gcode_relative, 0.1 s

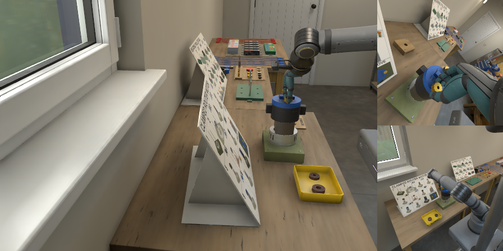R 446 41 206, 0 1 -100, 7 -100 -1, 23, tips 13 22 105, 18 57 105, 3 57 106. Base. Camera 573 1120 575, 16 -90 -40, -99 -17 -1

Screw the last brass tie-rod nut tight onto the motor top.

G91 G1 X-0.5 Y0.6 Z0.4 A0.0 B0.0 C12.4 S30.1
M100 (thumb) 0.0 -1.2 0.0
M100 (index) 0.0 1.1 0.0
